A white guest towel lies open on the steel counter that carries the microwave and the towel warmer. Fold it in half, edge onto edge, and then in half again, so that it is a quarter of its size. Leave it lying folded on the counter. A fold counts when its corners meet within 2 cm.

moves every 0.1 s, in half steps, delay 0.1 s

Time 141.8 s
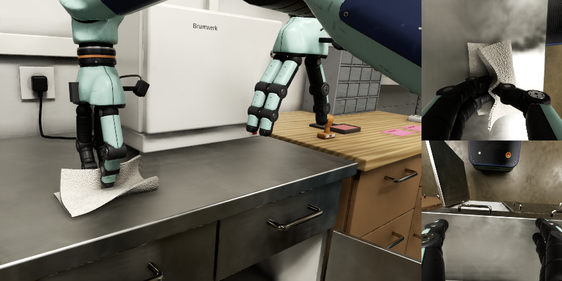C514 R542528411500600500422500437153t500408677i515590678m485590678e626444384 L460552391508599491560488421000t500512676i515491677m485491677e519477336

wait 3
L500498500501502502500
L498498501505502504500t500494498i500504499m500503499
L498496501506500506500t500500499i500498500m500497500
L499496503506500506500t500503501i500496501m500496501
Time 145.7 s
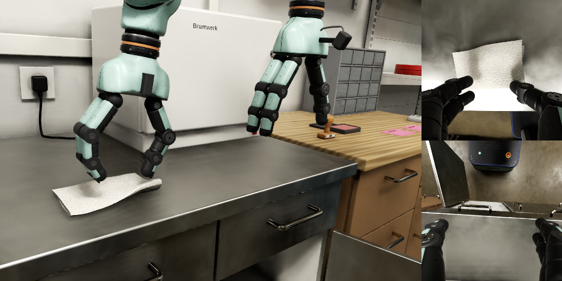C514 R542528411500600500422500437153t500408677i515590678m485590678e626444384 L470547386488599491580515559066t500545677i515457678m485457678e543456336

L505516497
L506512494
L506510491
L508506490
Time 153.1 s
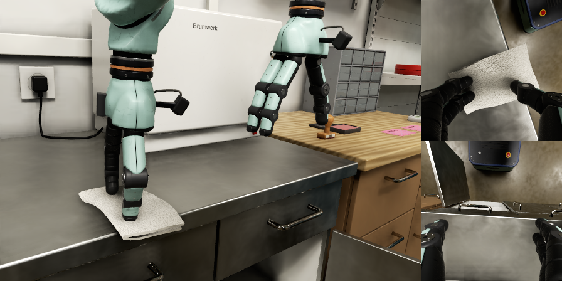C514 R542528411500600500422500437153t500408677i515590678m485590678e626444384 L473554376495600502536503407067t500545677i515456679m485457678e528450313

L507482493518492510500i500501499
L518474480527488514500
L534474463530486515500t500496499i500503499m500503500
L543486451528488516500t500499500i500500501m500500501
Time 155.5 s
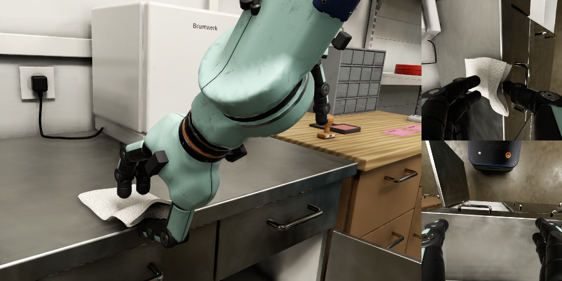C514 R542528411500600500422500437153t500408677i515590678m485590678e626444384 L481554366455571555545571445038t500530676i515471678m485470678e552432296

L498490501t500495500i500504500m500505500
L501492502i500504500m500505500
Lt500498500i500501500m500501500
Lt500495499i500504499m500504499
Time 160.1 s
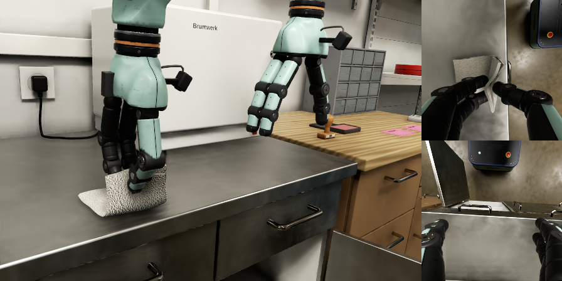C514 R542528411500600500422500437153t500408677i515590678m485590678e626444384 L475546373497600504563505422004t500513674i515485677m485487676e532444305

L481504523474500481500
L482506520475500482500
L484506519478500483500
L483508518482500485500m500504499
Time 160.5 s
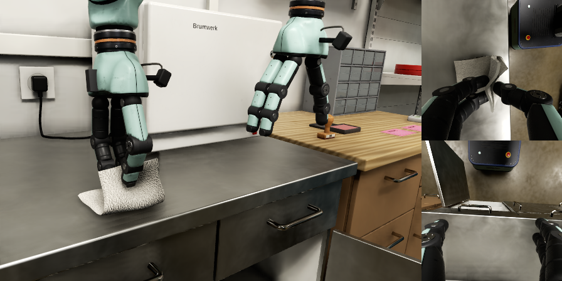C514 R542528411500600500422500437153t500408677i515590678m485590678e626444384 L472546378512598486561481423004t500513675i515487676m485488676e525458323

L484508517483498487500
L486510516489498493500
L487514517t500494498
L488512514
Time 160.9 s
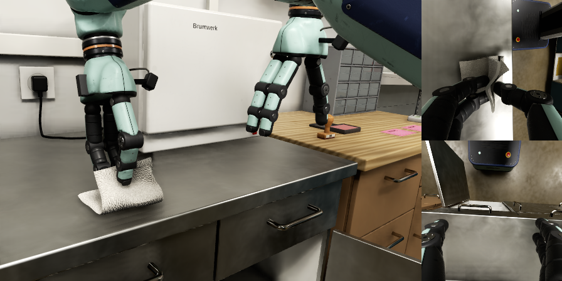C514 R542528411500600500422500437153t500408677i515590678m485590678e626444384 L469548381519595477560470426003t500513675i515487676m485489676e519475335

L489512513i500504499
L490510511
L493506507
hold
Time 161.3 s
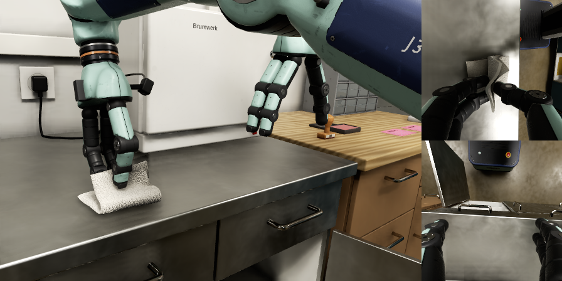C514 R542528411500600500422500437153t500408677i515590678m485590678e626444384 L467550384519595476560470426003t500513675i515487677m485488676e517482338

L498502501t500493498
hold
L500500500m500504499
Lt500493497i500505498
L498498501502494499500t500488495i500510497m500509497
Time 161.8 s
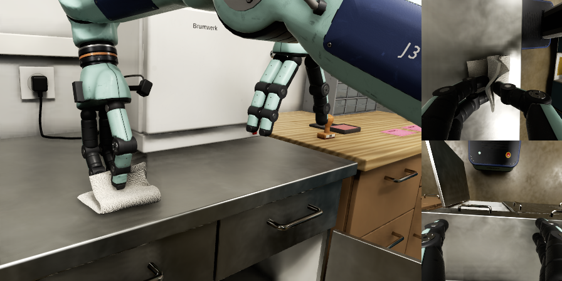C514 R542528411500600500422500437153t500408677i515590678m485590678e626444384 L466551384519595476560470426003t500513676i515486677m485488677e517484339

L494498501505484497500t500483492i500513495m500513495
L491500501510476497500i500514495
L489500502512474497500m500513495
L492498502513482502500t500485493i500512495m500511496
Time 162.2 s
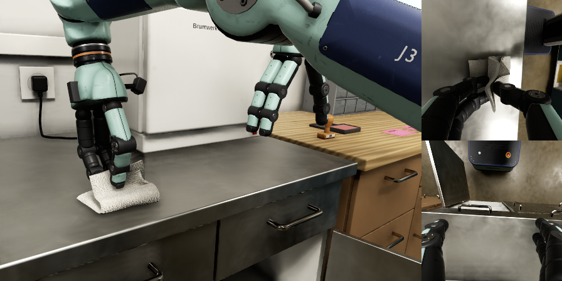C514 R542528411500600500422500437153t500408677i515590678m485590678e626444384 L465551385523596482567471431002t500512675i515487677m485489676e515484337

L495498503510496508500t500494497i500505498m500503499
L498496504509506515500t500503500i500498500m500496501
L499496505510508517500t500510501i500492501m500490501
L497494507510508517500t500507501i500496501m500494501
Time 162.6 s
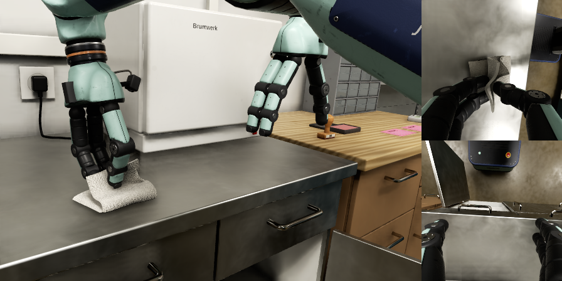C514 R542528411500600500422500437153t500408677i515590678m485590678e626444384 L464550386519598490572480433003t500513676i515487677m485488677e516476332

L495496508510510517500t500508501i500494501m500493501
L496496509510510517500t500502500i500498500m500498500
L495496508510510517500t500505500i500495500m500495500
L494494509507506512500t500502500i500497500m500498500
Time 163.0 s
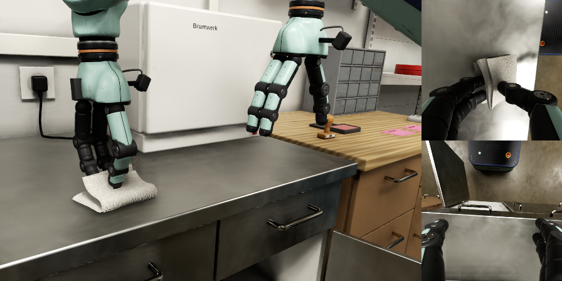C514 R542528411500600500422500437153t500408677i515590678m485590678e626444384 L463550387506600497569493428019t500522677i515480678m485480678e520466327

L494494509t500505500i500495500m500495500
L494490509501500502500t500507500i500493500m500493500
L494484506t500510500i500490500m500490500
L497478502t500501500i500498500m500498500
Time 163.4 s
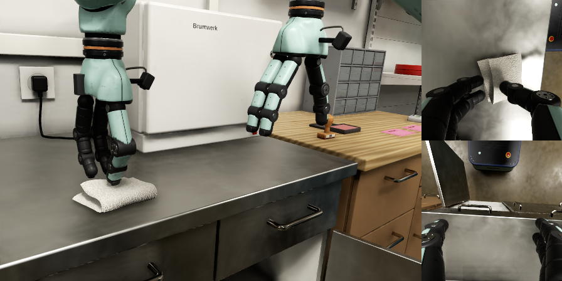C514 R542528411500600500422500437153t500408677i515590678m485590678e626444384 L461548389501600500567499426030t500527677i515475678m485475678e522464326

L501474497t500501500i500498500m500498500
L503478489t500501500i500499500m500499500
L502484476
L498494471t500499500i500501500m500501500
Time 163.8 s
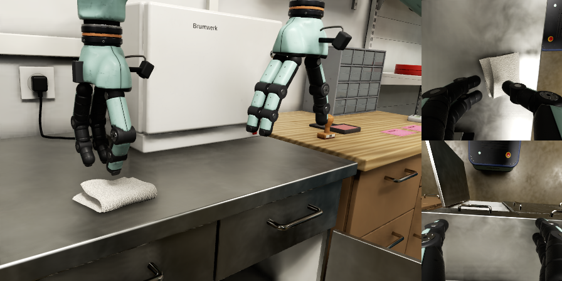C514 R542528411500600500422500437153t500408677i515590678m485590678e626444384 L461544389501600500567500426038t500531677i515470678m485471678e522463325

L497502469
L498506473t500497500i500504500m500504500
L498506482i500502500m500502500
L499504491t500495499i500505499m500504499
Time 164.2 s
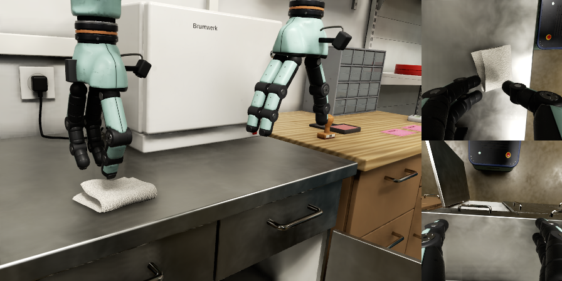C514 R542528411500600500422500437153t500408677i515590678m485590678e626444384 L461544382501600500567500426035t500530677i515472678m485472678e523459320

L500502496t500499500i500501500m500501500
hold
hold
hold
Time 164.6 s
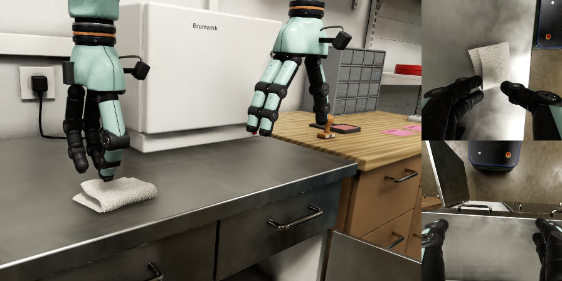C514 R542528411500600500422500437153t500408677i515590678m485590678e626444384 L461544381501600500567500426032t500528676i515474678m485474678e522458320

R488504496501498502500 L500500500507504496500t500497500i500504500m500503500
R474508488504498502500 L501500497514506492500t500498500i500502500m500502500
R457514479505496504500 L498502492520508488500t500493498i500506498m500506498
R444520473506496506500 L499506494526510484500t500498500i500502500m500502500
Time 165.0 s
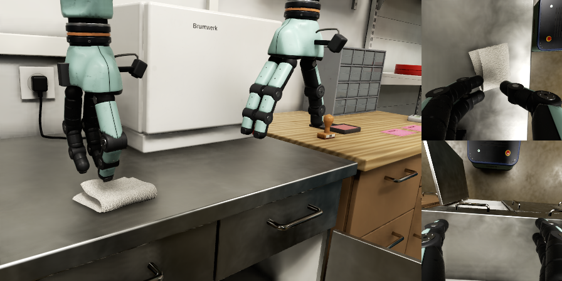C514 R538529409499600502423500436153t500408677i515590678m485590678e624444384 L461544381505600506565502424028t500526676i515476678m485476678e521458317

R432530469507494507500 L497506495527510483500t500497499i500503499m500503499
R424536464508494509500 L499510494527510483500t500494498i500505499m500505499
R422542464508494509500 L499510494527510483500t500501500i500499500m500499500
R423544465508494509500 L500510496527510483500t500498500i500502500m500501500
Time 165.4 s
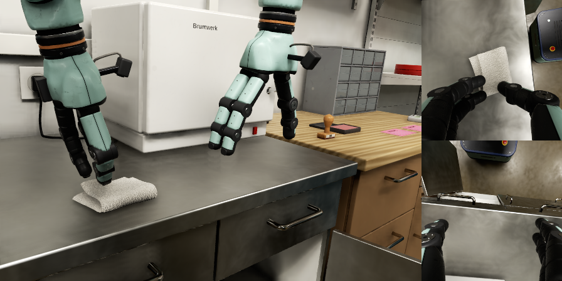C514 R524536403494600506426500433153t500408677i515590678m485590678e615449381 L461546380517595524559509420018t500520675i515481677m485480677e515459309

R426548468510492508500 L500512496524508485500t500504502i500497501m500497501
R430548470511492510500 L500516496519506489500
R439546474509494511500 L501516497510504494500
R450540479508494509500 L500518500
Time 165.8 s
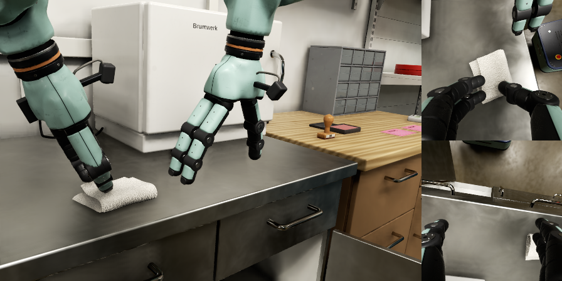C514 R508546396488599512429500429153t500408677i515590678m485590678e603456376 L461549380528589537556516419023t500523676i515479678m485478677e509462302

R464534487507494507500 L501516502
R471526492504496507500 L500514500
R481520493503498505500 L499512498
R488512496502498503500 L500510500
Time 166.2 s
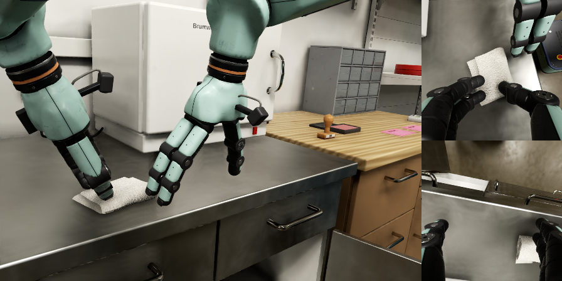C514 R501552393484597516431500427153t500408677i515590678m485590678e598461374 L461551380528588537556517419023t500523676i515478678m485478678e508463302

R495508499
L502506499
Lt500503501
Lm500499501
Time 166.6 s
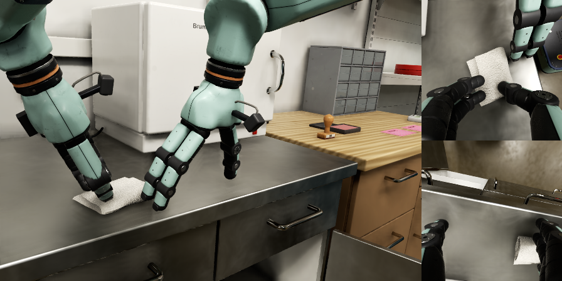C514 R499554393482597516432500427153t500408677i515590678m485590678e597462373 L461552380528588537556517419022t500522676i515478678m485478678e508463302

Lt500504502
R499500503 L500506500499500498500
R494500506 L500506500495500496500t500505502
R492502510 L498508501494500494500
R492502510
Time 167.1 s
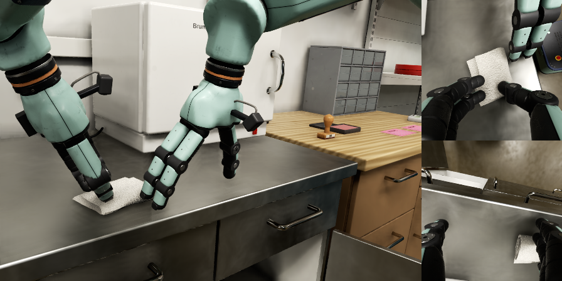C514 R499554394482597516432500427153t500408677i515590678m485590678e596462373 L461552380530588536556514419022t500522676i515478678m485477678e508464303

R491500508
R491498508 L501506497t500505501
R491498508
R491498508
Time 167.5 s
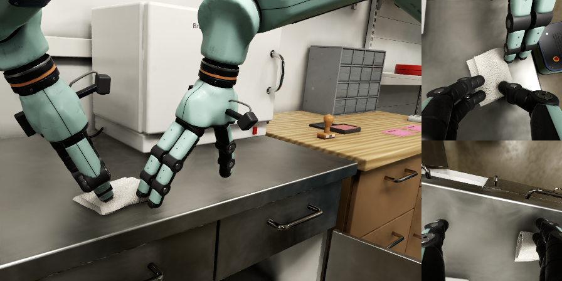C514 R497554396482597516432500427153t500408677i515590678m485590678e595464374 L461552380531588535556513418023t500523676i515478678m485478678e507465304

R491498508 Lt500506502
R492498510
R492498510
R491500508
